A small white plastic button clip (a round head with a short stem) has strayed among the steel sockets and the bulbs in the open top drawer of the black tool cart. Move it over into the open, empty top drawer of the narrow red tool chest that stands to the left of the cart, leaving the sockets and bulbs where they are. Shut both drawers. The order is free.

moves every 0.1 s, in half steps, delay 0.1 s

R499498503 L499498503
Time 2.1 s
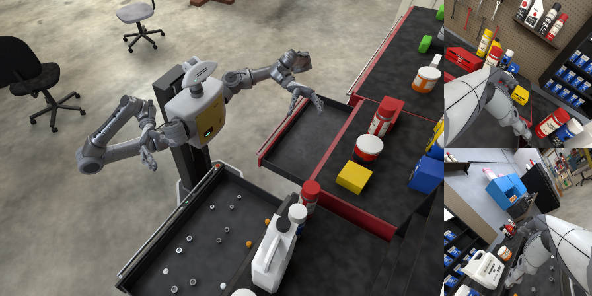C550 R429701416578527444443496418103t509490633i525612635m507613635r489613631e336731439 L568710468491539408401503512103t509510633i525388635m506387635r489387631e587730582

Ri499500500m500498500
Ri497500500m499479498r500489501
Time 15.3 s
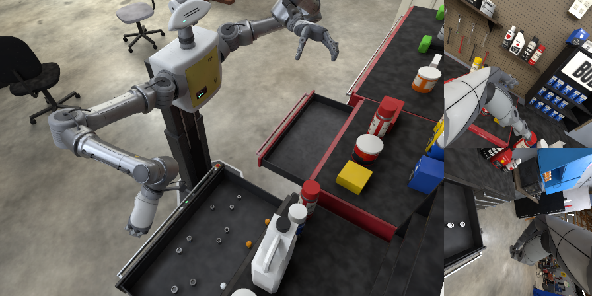C550 R413707346443582507488500401000t517541634i517561635m507548569r489545562e367649406 L568643467491539409401503512103t509510633i525388635m506387635r489387631e587663583

R506498510500496500500t498507498 L500502512t500498501i500502501m500502500r500503500
R531508528500486500500t498507498 L505522527503502498500t501494501i500506501m500506500r500506500
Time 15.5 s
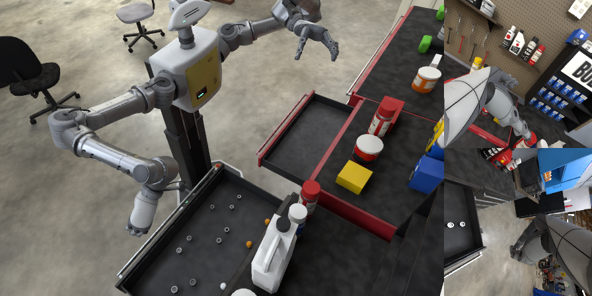C550 R413707347443582507488500401000t517541634i517561635m507548569r489545562e367649406 L568643467491539409401503512103t509510633i525388635m506387635r489387631e587663583

R555516544500474500500t498507498 L511544545507506496500t501491500i500509500m500509500r500509500
R569520554500466500500t498507498 L517562565507508493500t502490500i500508499m500511500r500510500
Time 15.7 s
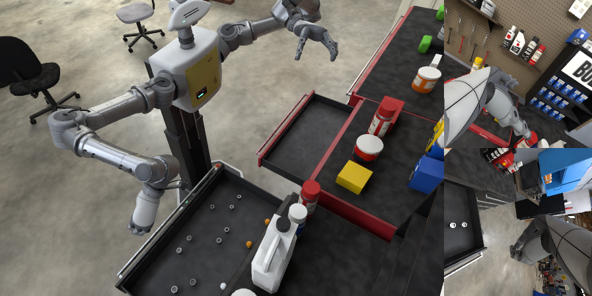C550 R416708348443582504493500400000t517541634i517561635m507548569r489545562e367649405 L568645469490540409401503512100t509507634i525391636m506390635r489390631e586664586

R572522559500464500500t498507498 L518572576509510492500t502490500m500511500r500510500
R572524559500464500500t498507498 L518578578510510494500t502490500i500505499m500511500r500511500
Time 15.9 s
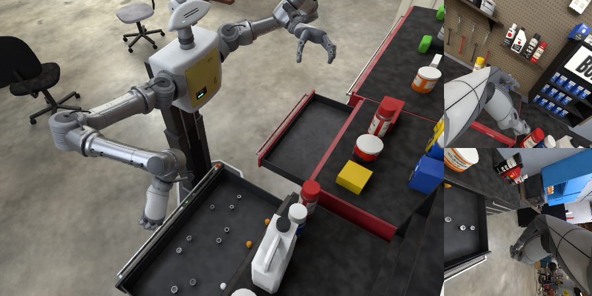C550 R423711353443582497505500400000t517541634i517561635m507548569r489545562e369650404 L570652475489543411401506515086t510500634i525398636m506397635r489396631e585667596

R572526559502464499500t498507498 L517578577510510494500t502490500i500507500m500511500r500511500
R572528556502462499500t498507498 L515578573512510493500t502489500i500510500m500511500r500511500
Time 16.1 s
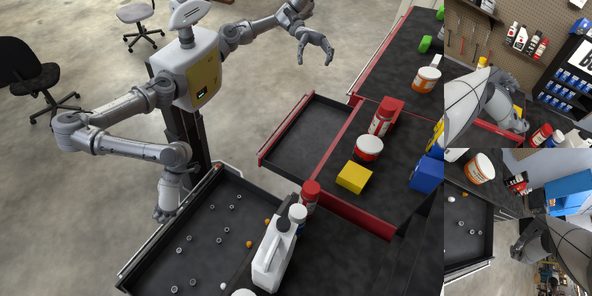C550 R431713359443581489519500402000t517541634i517561635m507548569r489545562e371650403 L572660484487547413402508519076t511494634i525400635m506404635r489403631e581671608

R571528555502462499500t498507498 L515578573512510493500t502489500i500511500m500511500r500511500
R570528556502464499500t498507498 L516578575510510494500t502490500i500511500m500511500r500511500
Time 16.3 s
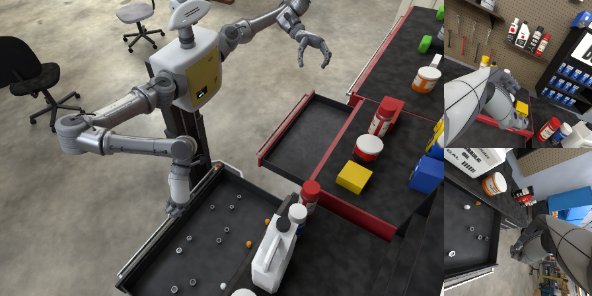C550 R439716365445582481533500406000t517541635i517561635m507548569r489545562e374651400 L574669492485551415403509523063t512488634i525406635m506411635r489410631e575671621

R570526556501464497500t498507498 L516578575510510494500t501491500i500511500m500511500r500511500
R570526556499464498500t498507498 L513578574512510493500t501491500i500511500m500511500r500511500
